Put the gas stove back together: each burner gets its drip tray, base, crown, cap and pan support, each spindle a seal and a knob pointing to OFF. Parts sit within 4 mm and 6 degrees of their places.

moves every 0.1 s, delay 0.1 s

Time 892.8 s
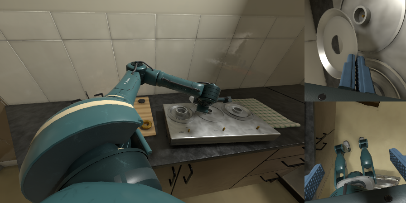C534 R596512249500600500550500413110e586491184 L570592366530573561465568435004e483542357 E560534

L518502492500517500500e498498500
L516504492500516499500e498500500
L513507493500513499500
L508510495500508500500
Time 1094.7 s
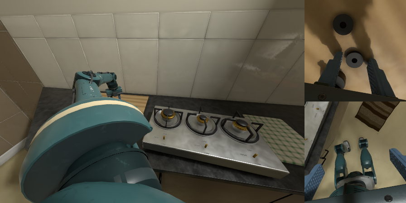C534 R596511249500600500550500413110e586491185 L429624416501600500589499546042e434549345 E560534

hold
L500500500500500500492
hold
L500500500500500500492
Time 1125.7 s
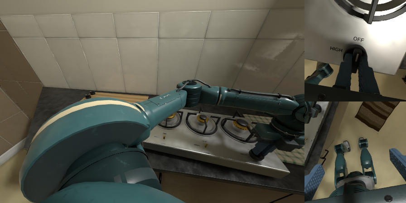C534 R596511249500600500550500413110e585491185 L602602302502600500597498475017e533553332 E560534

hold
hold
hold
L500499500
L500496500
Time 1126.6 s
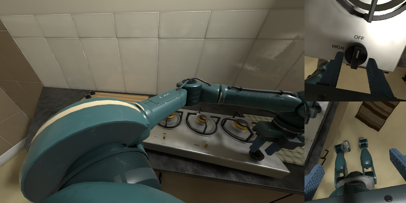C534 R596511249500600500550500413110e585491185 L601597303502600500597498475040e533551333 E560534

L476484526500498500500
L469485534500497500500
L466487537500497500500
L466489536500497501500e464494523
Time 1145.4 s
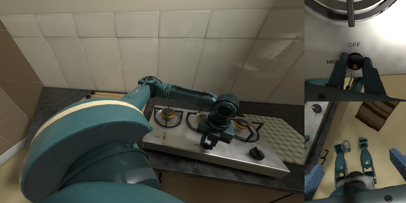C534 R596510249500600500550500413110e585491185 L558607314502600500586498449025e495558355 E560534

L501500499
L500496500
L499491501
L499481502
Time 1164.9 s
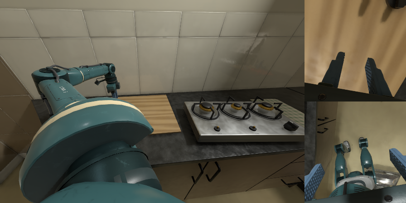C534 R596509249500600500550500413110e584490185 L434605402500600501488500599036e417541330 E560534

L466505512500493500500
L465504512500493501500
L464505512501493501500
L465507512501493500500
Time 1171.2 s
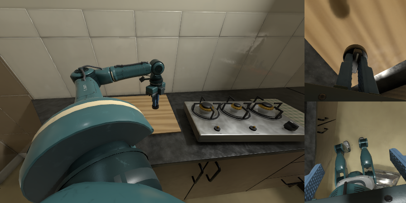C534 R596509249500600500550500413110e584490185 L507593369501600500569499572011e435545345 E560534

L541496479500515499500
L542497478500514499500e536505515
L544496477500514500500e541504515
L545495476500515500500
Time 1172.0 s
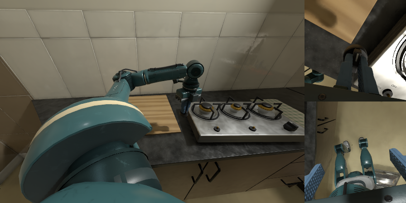C534 R596510249500600500550500413110e584490185 L543590349501600500594499535011e469552357 E560534

L542497479500515500500e544499499
L542498481500514499500
L542498486500513499500
L541500489500512500500
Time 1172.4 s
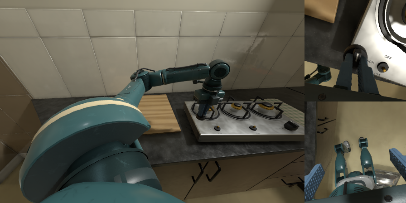C534 R596508249500600500550500413110e584490186 L559588342501600500599499516011e488551357 E560534

L538504490500509500500
L533506490500506499500
L525507491500504499500
L517508492500503499500
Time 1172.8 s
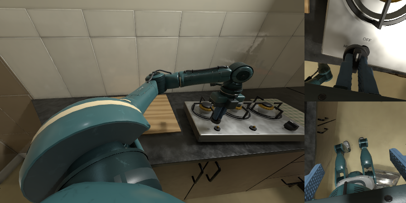C534 R596508249500600500550500413110e584490186 L577590337501600499600499501011e505552352 E560534

L510509495
L505509498500501500500
L501507500
L500505500
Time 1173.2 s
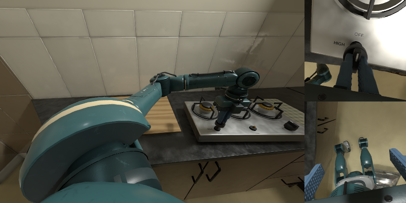C534 R596508249500600500550500413110e584490186 L581594335501600499600499498011e509553350 E560534

L500503500
hold
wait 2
L500501501
L501502501
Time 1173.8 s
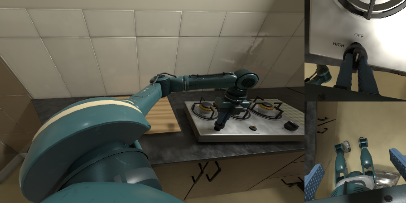C534 R596508249500600500550500413110e584490186 L581595335501600499600499498011e509554350 E560534

L501503501
L500504501
L500504500
L500503500
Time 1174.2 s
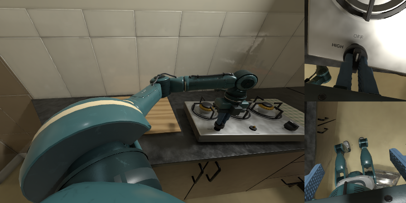C534 R596508249500600500550500413110e584490186 L581596335501600499600499498011e509554350 E560534

L500503500
L500504500
L500505500
L500505500
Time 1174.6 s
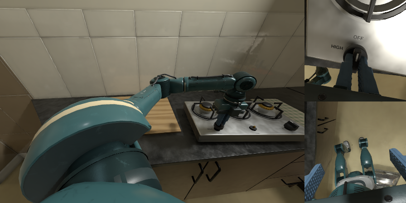C534 R596508249500600500550500413110e584490186 L581598335501600499600499498011e509555350 E560534

L500505500
L500506500
L501505500
L500500500
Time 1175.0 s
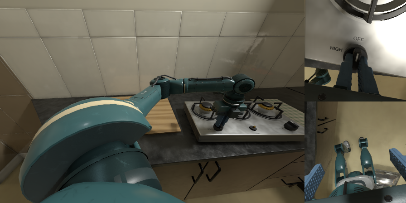C534 R596508249500600500550500413110e584490186 L581600336501600500600499498011e509556350 E560534

hold
L501500500
hold
hold
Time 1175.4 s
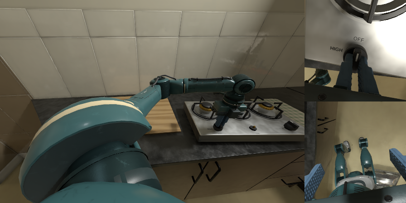C534 R596508249500600500550500413110e584490186 L581600336501600500600499498011e509556350 E560534

hold
hold
L501499500
hold
hold
L500498499
L500500500500500500500
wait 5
L500500500500500500540
L500500499500500500540
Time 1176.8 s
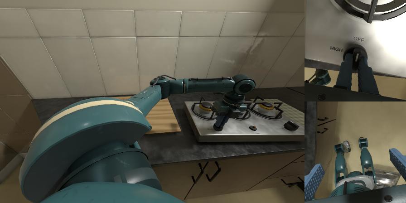C534 R596508249500600500550500413110e584490186 L581600335501600500600499498011e509556350 E560534

L500500499500500500540
L500500500499500500534
hold
hold
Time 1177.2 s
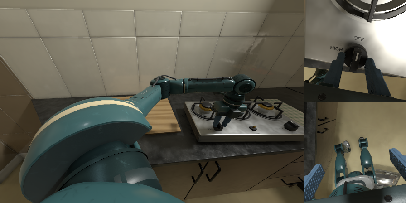C534 R596508249500600500550500413110e584490186 L581599335501600500600499498038e509556350 E560534

hold
hold
hold
L500497500
L501492500
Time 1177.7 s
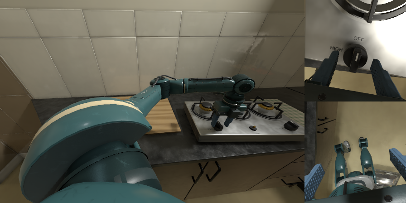C534 R596508249500600500550500413110e584490186 L581600335501600499600499498054e509556350 E560534

L499486501
L494482502501499500500
L483483505
L470488508501498501500
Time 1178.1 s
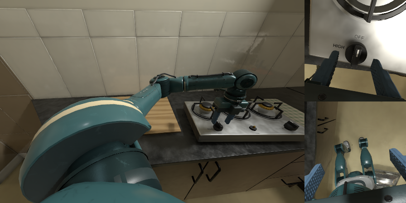C534 R596508249500600500550500413110e584490186 L580594336501600500600499499054e508554350 E560534

L459494511502496501500
L452498514502495501500
L449501519502495501500
L451503523503495501500
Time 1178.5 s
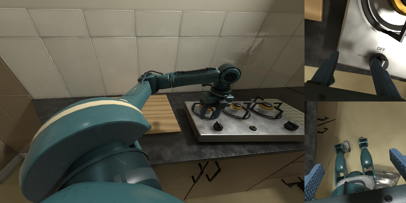C534 R596508249500600500550500413110e584490186 L564591340501600503600499504054e493553355 E560534

L453505526503494502500
L454505528503494502500
L454505527503494502500
L454507525503493502500
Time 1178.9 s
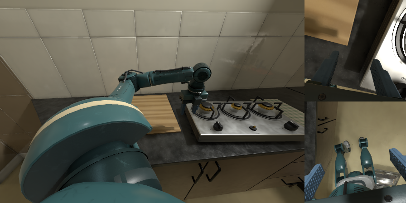C534 R596508249500600500550500413110e584490186 L543592351499600507599500512054e472553357 E560534

L455508525504493502500
L456510525504494502500
L454509526503494502500
L452506528503494501500
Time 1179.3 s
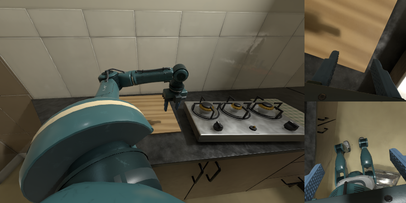C534 R596508249500600500550500413110e584490186 L523596362495599512597502522054e452550354 E560534

L453503527503494501500
L454501526503494501500
L454501526503494502500e470493482
L453503525504494502500
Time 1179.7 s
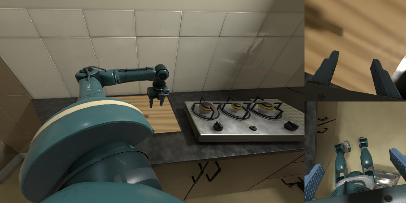C534 R596508249500600500550500413110e584490186 L503598374493598516595502531054e436545346 E560534

L452504525504494501500
L451503526503494501500
L451502526503494501500
L451503525503495501500e483496483
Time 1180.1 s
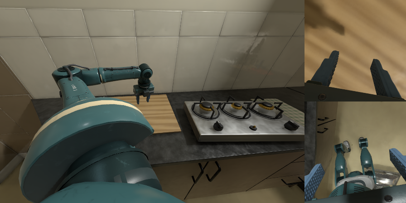C534 R596508249500600500550500413110e583489186 L485599384489597520592502539054e424542337 E560534

L452504524503495502500
L454504526503494502500
L453504526503494501500
L451504526503494501500
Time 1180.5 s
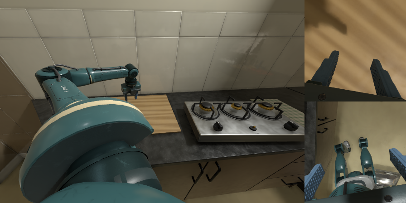C534 R596509249500600500550500413110e584489185 L463601395486596523589502546054e418540331 E560534

L451505525504494501500
L454506525504495501500
L458506524503496502500e500505501
Re502502501 L461505522502496502500
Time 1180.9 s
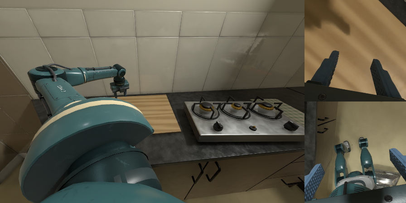C534 R596509249500600500550500413110e584489185 L440603408482595526584501555054e416539329 E560534

L464505521502497501500
L466505520502498500500
L468504518502498500500
L469505517502498501500
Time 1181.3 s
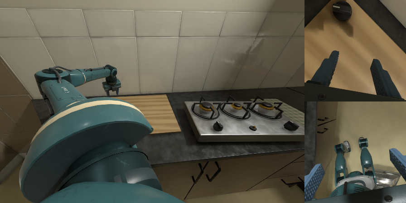C534 R596509249500600500550500413110e584490185 L425605416480594527581501558054e418542331 E560534

L468505517501497501500
L469505517501498501500
L473506514501498501500
L479508510
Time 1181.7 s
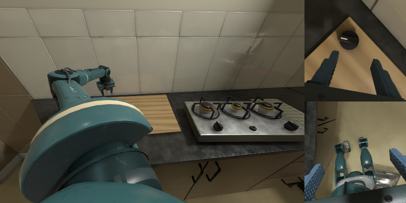C534 R596509249500600500550500413110e584490185 L410608424478593528579500561054e422544336 E560534

L487509507501499500500
L494509503
L499507500
L500504500
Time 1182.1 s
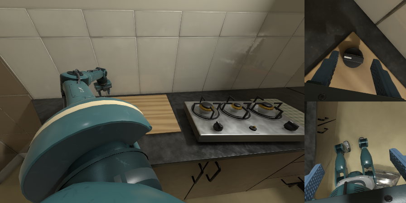C534 R596509249500600500550500413110e584490185 L403612427477593529578499563054e426547340 E560534

L500502500
hold
hold
hold
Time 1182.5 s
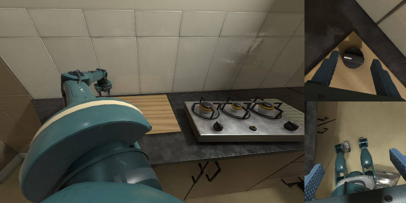C534 R596509249500600500550500413110e584490186 L403613427477593529578499563054e427547340 E560534

L500501500
L500502500
L500503500
L499504500500501500500
L499505500
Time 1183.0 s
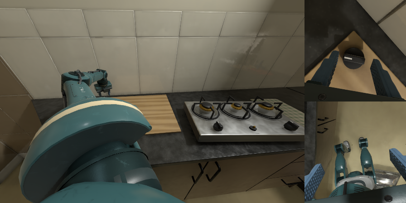C534 R596509249500600500550500413110e584490186 L403614427477593529578500563054e427547340 E560534

L499505500
L500505500
L499505500
L499505501
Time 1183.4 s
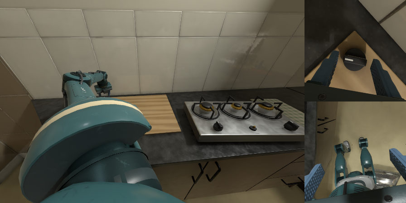C534 R596509249500600500550500413110e584490186 L403616427477593529578500562054e427548340 E560534

L500504501500501500500
hold
hold
L499500499500500500460
L500500500500500500460
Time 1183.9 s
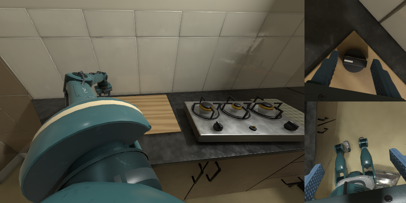C534 R596509249500600500550500413110e584490185 L403617427478593529579500561054e428548341 E560534

L500500500500500500460
hold
hold
hold
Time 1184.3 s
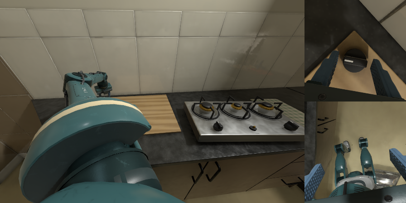C534 R596509249500600500550500413110e584490186 L403617427478593529579500561051e428548341 E560534

L500500500500500500460
L500500500500500500462
hold
hold
L500497500
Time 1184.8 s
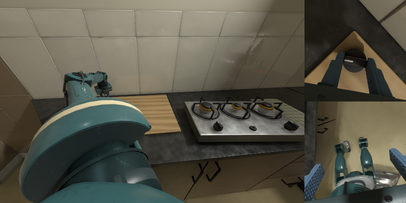C534 R596509249500600500550500413110e584490186 L403617427478593529579499561037e428548341 E560534

L500492500
L501485499
L504480497500501500500
L514480493500503500500
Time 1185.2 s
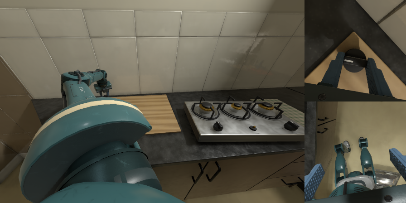C534 R596509249500600500550500413110e584490185 L403614427478593529579500561037e427547340 E560534

L525484489500506500500
L534488485500508500500
L540491481500510500500
L543493479500511500500
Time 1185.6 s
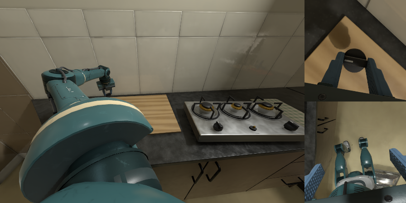C534 R596509249500600500550500413110e584490186 L415606422480593532585500553037e420543333 E560534

L544493479500511499500
L543493480500511499500
L542493481499512500500e494499492
L542494480499513500500
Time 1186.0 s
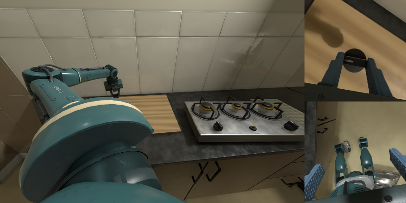C534 R596509249500600500550500413110e584490186 L433603413486592535593500538037e414539326 E560534

L542495479500513499500
L542496479500513500500
L542496480499513500500
L543496480499513499500
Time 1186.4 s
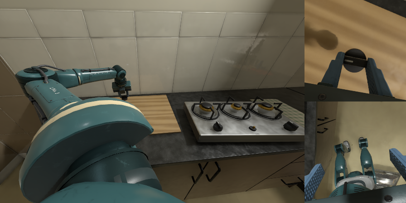C534 R596509249500600500550500413110e584490185 L452601404493592537598500519037e413539324 E560534

L544495479500513499500
L544494478500513500500e504504506
L543494478500514500500
L542494479500513500500
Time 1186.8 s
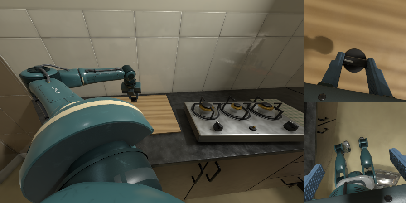C534 R596509249500600500550500413110e584490185 L471598394501592538600500499037e414539326 E560534

L540495478499513500500
L540495478499513500500
L540494480500513500500
L542495479500513499500
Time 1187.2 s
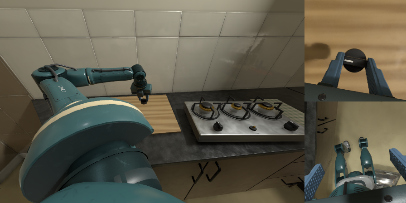C534 R596509250500600500550500413110e584490186 L488595385508593537598500479037e418540330 E560534

L543496478500514499500
L543494478500514500500
L543493478500514500500
L544494478500514500500
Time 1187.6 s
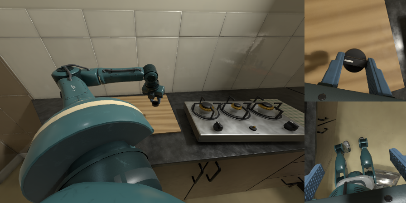C534 R596509249500600500550500413110e584490185 L507593376516593535591500459037e425542338 E560534

L541496479500513500500
L525498486500508500500
L508499495
hold
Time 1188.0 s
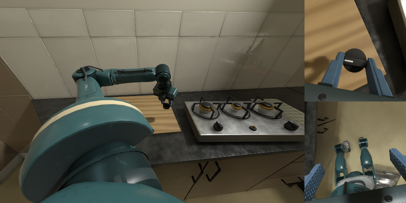C534 R596509249500600500550500413110e584490185 L520591369520593532584500446037e436545346 E560534

hold
hold
hold
L518496490500507500500
L536492480500513500500
